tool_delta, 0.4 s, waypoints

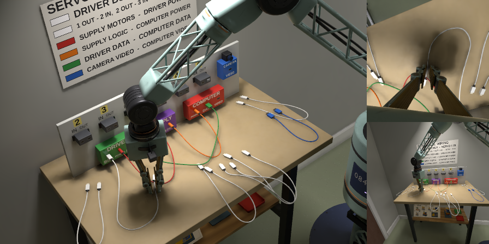R -184 1175 1114, 0 100 3, -99 0 -15, 13. Base. Camera 1198, -5 64 77, 100 8 0

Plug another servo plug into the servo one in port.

R500500503499500500493 B500500500
